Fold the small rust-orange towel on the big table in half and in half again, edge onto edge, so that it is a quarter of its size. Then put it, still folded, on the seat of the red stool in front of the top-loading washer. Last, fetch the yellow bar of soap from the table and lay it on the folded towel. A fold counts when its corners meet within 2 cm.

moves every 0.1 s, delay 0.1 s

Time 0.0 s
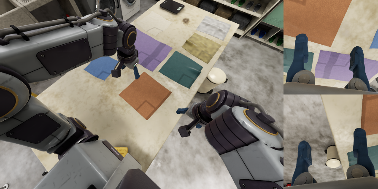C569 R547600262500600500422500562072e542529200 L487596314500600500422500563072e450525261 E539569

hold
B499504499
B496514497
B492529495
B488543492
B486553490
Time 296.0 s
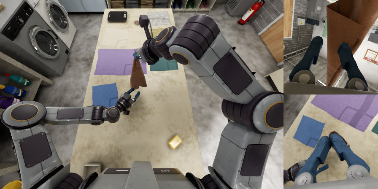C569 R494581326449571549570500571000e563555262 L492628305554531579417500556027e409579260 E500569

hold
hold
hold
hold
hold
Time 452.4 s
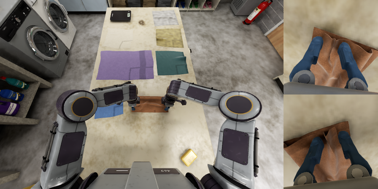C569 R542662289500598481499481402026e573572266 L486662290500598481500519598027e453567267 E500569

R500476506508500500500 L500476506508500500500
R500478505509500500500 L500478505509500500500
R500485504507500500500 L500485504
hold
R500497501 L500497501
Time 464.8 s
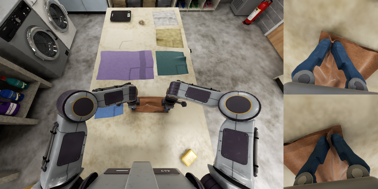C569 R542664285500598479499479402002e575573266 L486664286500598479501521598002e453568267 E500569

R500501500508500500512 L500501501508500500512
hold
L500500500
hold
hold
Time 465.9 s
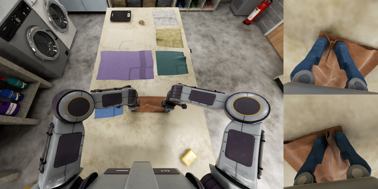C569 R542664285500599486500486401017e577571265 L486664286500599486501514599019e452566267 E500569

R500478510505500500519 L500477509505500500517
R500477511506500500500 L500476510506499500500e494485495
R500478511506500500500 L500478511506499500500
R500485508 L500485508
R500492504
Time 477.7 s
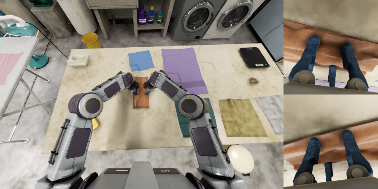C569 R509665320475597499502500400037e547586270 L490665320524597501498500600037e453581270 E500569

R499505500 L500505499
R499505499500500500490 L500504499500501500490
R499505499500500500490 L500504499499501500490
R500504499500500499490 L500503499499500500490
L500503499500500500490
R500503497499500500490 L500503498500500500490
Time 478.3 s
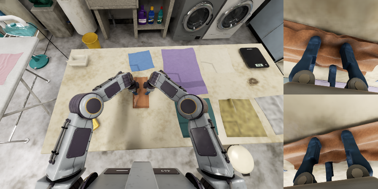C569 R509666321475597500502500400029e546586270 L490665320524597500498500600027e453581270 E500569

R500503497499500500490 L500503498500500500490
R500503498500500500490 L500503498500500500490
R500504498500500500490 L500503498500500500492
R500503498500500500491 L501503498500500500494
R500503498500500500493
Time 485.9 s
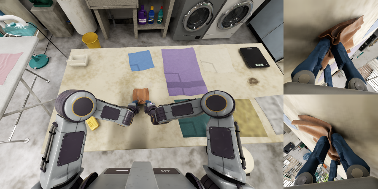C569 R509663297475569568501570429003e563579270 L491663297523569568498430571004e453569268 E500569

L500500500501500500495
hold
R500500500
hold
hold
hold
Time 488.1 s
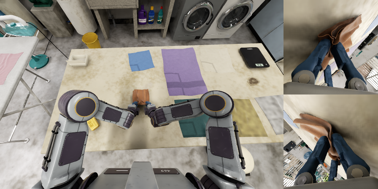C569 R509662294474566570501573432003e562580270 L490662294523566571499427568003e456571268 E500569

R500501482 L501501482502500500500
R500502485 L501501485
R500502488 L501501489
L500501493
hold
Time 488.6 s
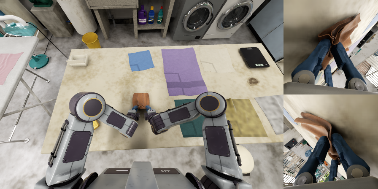C569 R509662287474565572501574433003e561585271 L491662287523565573499425567003e458575268 E500569

R500500499
hold
hold
hold
R500493506498500500500 L500493506498500500500
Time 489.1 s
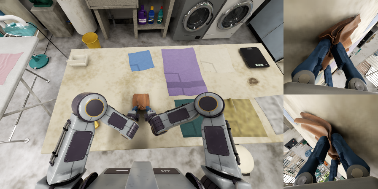C569 R509662287474565572501574433003e561585271 L491663286523565573499425567003e459576268 E500569

R500485512496500499500e510482498 L499485512497500500500
R500475520494500499500 L499475520494500500500
R500469525493500499500 L500469524493500500500
R500466528492500500500 L501465528492500499500e463462489
R499464531492500500500 L501463530492501499500e462468488
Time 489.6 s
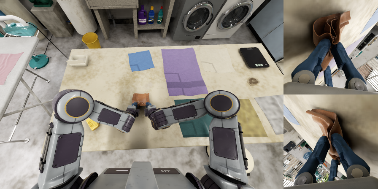C569 R509654294475570567501569428003e566575269 L490654294522570568499430572003e450563266 E500569

R499464533492499500500 L500463533492501499500
R499464535492499500500 L500464535492501499500
R500465536493500500500 L499465536492500499500
R500466537493500500500 L500467537493500499500
R499471539494500500500 L499471538494500500500
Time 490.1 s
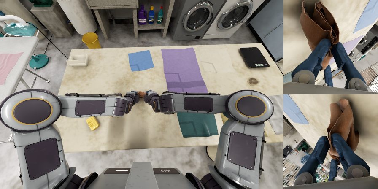C569 R509639308475577559502561421003e571566265 L490639308523577560499439579003e439554261 E500569

R499477541495500500500e495497500 L499477540495500500500
R499486540 L499485540
R500492538 L499492538
R499497532 L499497533
R500500526 L499500526
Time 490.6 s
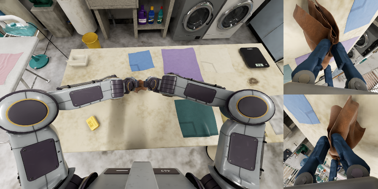C569 R509633324475580555502557418003e568565266 L490633324523580556499443582003e439555262 E500569

R500501517 L499501517
hold
hold
R500500500 L500500500
hold
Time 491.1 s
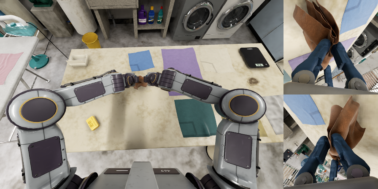C569 R509633329475580555502557418003e566566266 L490633328523579556499442582003e441556263 E500569

hold
hold
hold
hold
hold
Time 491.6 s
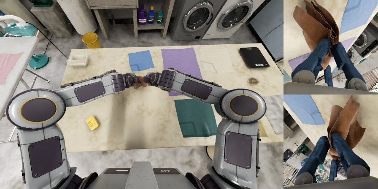C569 R509633329475580555502557418003e566566266 L490633328523579556499442582003e441556263 E500569

hold
hold
hold
R500506498504500500500 L500506498504500500500
R500513495508500500500 L500513495508500500500
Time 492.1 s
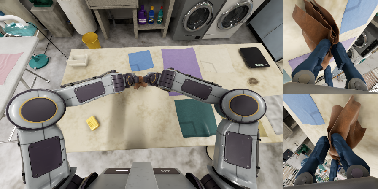C569 R509633329475579556502558419003e566566266 L490633328523579557499442581003e441556263 E500569

R500520490513500501500 L500520491513500500500
R500523485516500501500 L501523485515500500500e499512506
R500522479516500501500 L501522479515500500500
R500519473514500501500e508513502 L501519473514500500500
R500517468512500501500e506512502 L501517469512500500500
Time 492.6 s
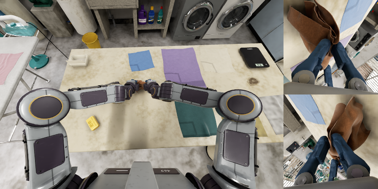C569 R509641322474566570501573432003e570571267 L490641322523567571499427569003e440560265 E500569

R501515467510500500500e504512502 L501515467510500500500
R501515466508500500500 L501515467508500500500
R500515468506500500500 L500515468506500500500
R500515471504500500500 L501515471505500501500
R500514475504500500500 L501514474504500501500
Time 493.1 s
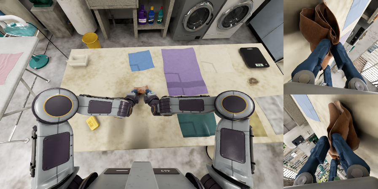C569 R509648309474558577501580440003e570576268 L490648309523558578498420560003e445564267 E500569

R500511479 L501511479
R500509483502500500500 L501509483502500500500
R500506489 L500506489
hold
hold
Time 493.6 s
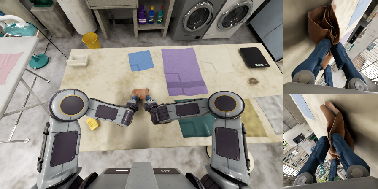C569 R509651302474556579501582442003e568579269 L491651302523556580499418558003e448568268 E500569

R500500500
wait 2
R500503493501500500500 L500503493501500500500e501509503
R500507486503500500500e498514502 L500506486503500500500
R500510479504500500500 L500510479504500500500
R501511476504500500500 L501511477504500500500
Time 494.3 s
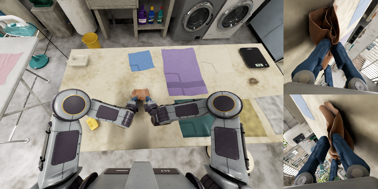C569 R509652300474555580501583444003e568582270 L490652299523555580499418557003e449572269 E500569

R501510478 L501511479504499500500e521538503
R501509482503500500500 L501508483e527533502
R500506488 L502505489503500500500e523521498
hold
hold
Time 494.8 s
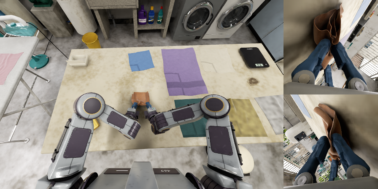C569 R509656292474552582501585447003e568591270 L491656291523552582499416554003e457583270 E500569

hold
hold
hold
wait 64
R499492501496500500500 L499492502496499500500e494477498
R499484503491500500500 L499484504491499500500e486454495
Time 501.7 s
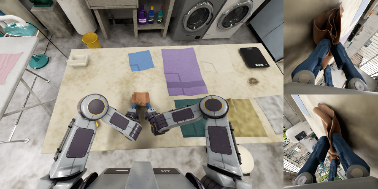C569 R509656292474551582501585447003e569592269 L491656291523551583499415553003e457582270 E500569

R500474507486500500500 L499474506486499500500e470437491
R502468509482500500500 L501469505481501500500
R502466506480501500500e506464499 L502466502478501499500
R503467501478501500500e505454499 L504465499477502498500
R504471494477501499500e504451496 L505469493476502498500
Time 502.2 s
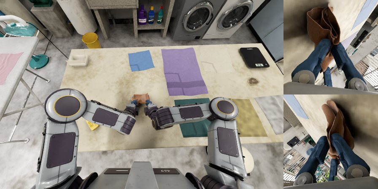C569 R509644294474570567501569428003e575586268 L490644293521570568498431572002e443560265 E500569

R504475488476501499500e507455493 L506474488476502499500
R504478484476501499500e505462492 L506478484476502499500
R504480482477501500500e506465490 L506480482477502499500
R504481482478501500500e506468489 L505481482478502499500
R504483484480501500500e505472489 L505483484480501500500
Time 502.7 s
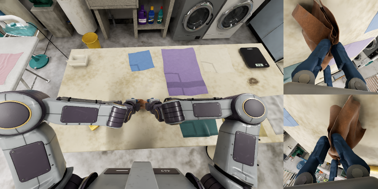C569 R511635288475587542500543410003e578571265 L492635288524588542499457590002e432552259 E500569

R503486486483500500500e504480491 L504486486483501500500
R503489489486500500500 L504489489486500500500
R501493493491500500500 L502492493491500500500
L501496497495500500500
R500499499
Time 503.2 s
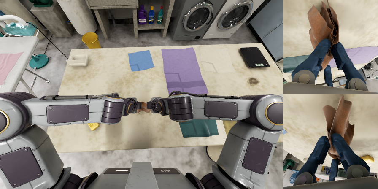C569 R512630284476594526499526404003e579565262 L494630284524594526500473596002e431550258 E500569

hold
hold
hold
hold
hold
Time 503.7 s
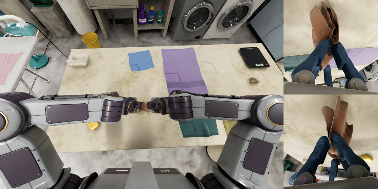C569 R512630284476594525500526403003e579565262 L494630284524594525500474597002e431551258 E500569

hold
hold
hold
hold
hold
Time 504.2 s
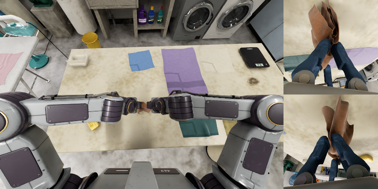C569 R512630284476594525500526403003e579565262 L494630284524594525500474597002e431551258 E500569

hold
hold
hold
hold
hold
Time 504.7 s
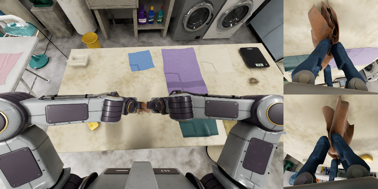C569 R512630284476594525500526403003e579565262 L494630284524594525500474597002e431551258 E500569

hold
hold
hold
hold
hold
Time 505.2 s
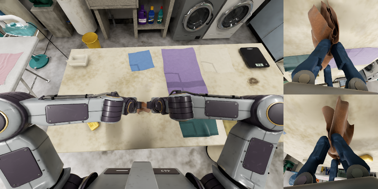C569 R512630284476594525500526403003e579565262 L494630284524594525500474597002e431551258 E500569

hold
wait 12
B496500500
B485499501
B470498503
B456497505
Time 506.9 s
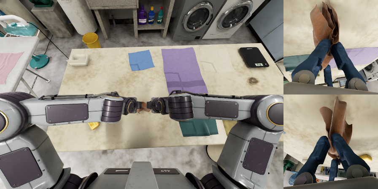C569 R512630284476594526500526404003e579565262 L494630284524594525500474597002e431551257 E500569

B446496505
B440495506
B438495506
B440495506
B447496505
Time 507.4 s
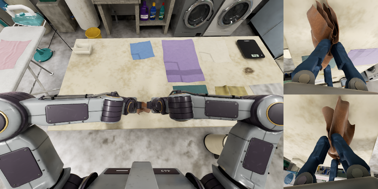C569 R512630283476594525500526403003e579565262 L494630283524594525500474597002e431550258 E500569

B457497504
B471498502
B486499501
hold
hold
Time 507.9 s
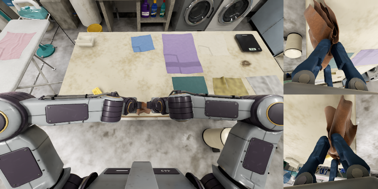C569 R512630283476594525500526403003e579565262 L494630283524594525500474597002e431550258 E500569

hold
hold
R500500499
hold
hold
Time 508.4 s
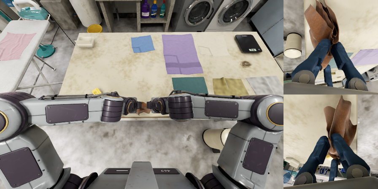C569 R512630284476594525499526403003e579565262 L494630284524594525500474597002e431551258 E500569

hold
hold
hold
hold
hold
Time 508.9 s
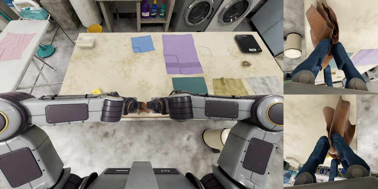C569 R512630283476594525500526403003e579565262 L494630284524594525500474597002e431551258 E500569

hold
hold
hold
hold
hold
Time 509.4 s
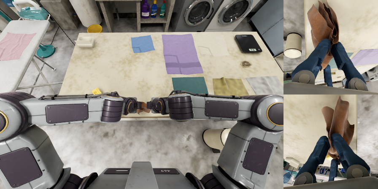C569 R512630283476594525500526403003e579565262 L494630284524594525500474597002e431551258 E500569

hold
hold
hold
hold
hold
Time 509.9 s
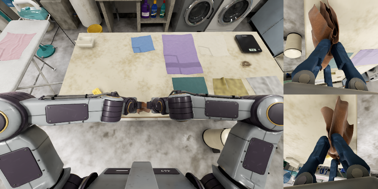C569 R512630283476594525500526403003e579565262 L494630284524594525500474597002e431551258 E500569

hold
hold
hold
hold
R500501492497500500500 L500501492497500500500
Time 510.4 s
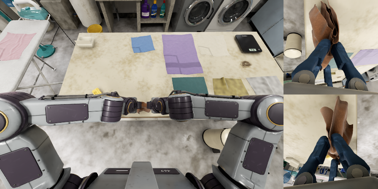C569 R512630283476594525500526403003e579565262 L494630284524594525500474597002e431551258 E500569

R500501483494500500500 L500501483494500500500
R500502472491500500500 L500502472491500500500
R499502465488500500500 L499502464488500500500
R499502459486500500500 L499502459486500500500
R499503458485499500500 L499504458485500500500
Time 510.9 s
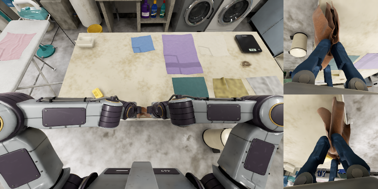C569 R512631273476596514499514401003e580564262 L493631273524596514500485599002e429550257 E500569

R499510461485499500500e501509503 L500510461485500500500
R500518467486499500500e500516506 L500518467486501500500
R500528478488500500500e498522508 L500528478488501500500
R500535488490500500500e498526509 L499535488490500500500
R500540495492500500500e497529509 L500540496492500500500
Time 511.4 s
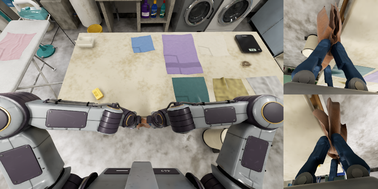C569 R512639261476597497500496400003e579570264 L493639261524597496500504600002e430555260 E500569

R500541499493500500500 L500541499493500500500
R500542501492500500500 L500541501492500499500e505533516
R500540503490500500500 L500539503490500499500e503534514
R501532509486500500500 L499531508486500500500
R501522514482500500500 L499522514482500500500
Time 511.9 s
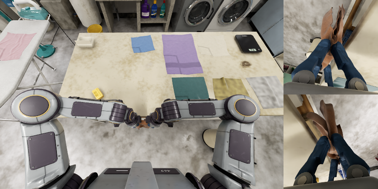C569 R512655261476596483500483402003e578582267 L493655261524596483500517598002e432568267 E500569

R501513519479500500500 L500514519479500500500
R500509522477500500500 L500510522477499500500
R500507524477500500500 L500508524477499500500
R500507527477500500500 L500506527477499500500
R500506531479501500500 L500505532479500500500
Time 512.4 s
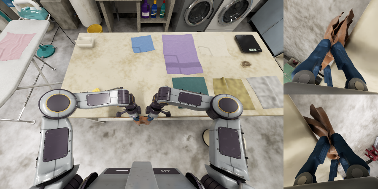C569 R512660270477586454500453412003e569586269 L493660270524586454500547588002e438576270 E500569

R500505534480501500500 L500504535481500499500
R500504534483501500500 L500503534483500499500
R499503532486501500500 L500503531486499500500
R498502529490501501500 L500502526488499500500
R498500523493500500500e458523490 L501501521491500500500
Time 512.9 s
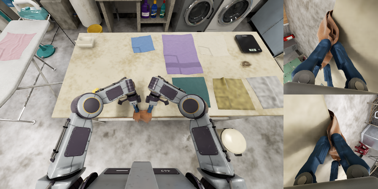C569 R512661283475571434499432427003e544590270 L493661283524572435500567574002e455586270 E500569

R500499515496499500500 L501500513
R500499507
L500501502
hold
hold
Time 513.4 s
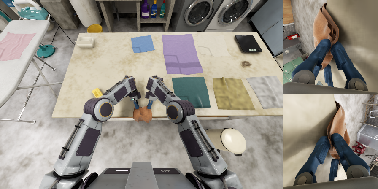C569 R512661287476569432500430429003e538594268 L493661287524569432500570571002e460591269 E500569

hold
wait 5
R500500500499500500500
hold
hold
hold
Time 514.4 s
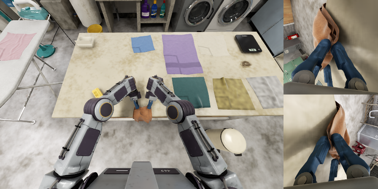C569 R512661287476568431500429430003e537595268 L493661287524569432500570571002e460591269 E500569

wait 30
R500502503 L501502504
R500504507 L501504507499500500500
R500505509 L501505509
R500505509e502509499 L500504508
Re502505500 L500503506
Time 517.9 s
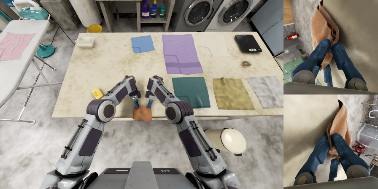C569 R512662289476568431500429430003e537598267 L493662289524568431500571570002e462596268 E500569

hold
hold
hold
hold
L500500500500500500514
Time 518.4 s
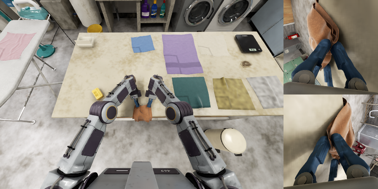C569 R512663290476568431500429430003e537598268 L494663290524568431500571570002e462597268 E500569

L500500500500500500510
hold
hold
hold
hold
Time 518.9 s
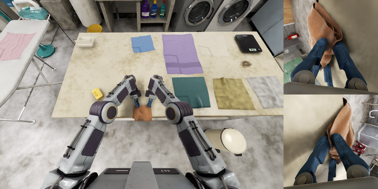C569 R512663290476568431500429430003e537598268 L494663290524568431500571570012e462597268 E500569

L500500500500500500507
L499497502
L498492505500500500510
L496485510
L494479514501500501508
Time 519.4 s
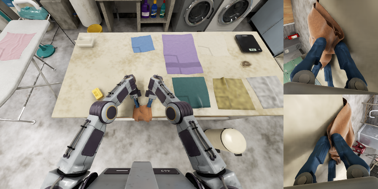C569 R512663290476568431500429430003e537598268 L493661291524568431500571570022e462596268 E500569

L492476513505500500500
L489476508511499500505
L487479501517499500500
L486483495520500501504
L486485491522501501500
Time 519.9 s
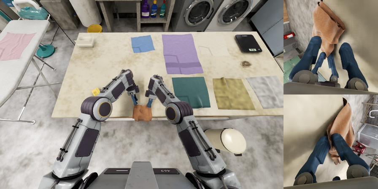C569 R512663290476568431500429430003e537598267 L489653295525577441499561579032e454580270 E500569

L486486490522502501503
L487486490522502500500
L488486491522501500500
L490488492520500500500
L491489493517500500500
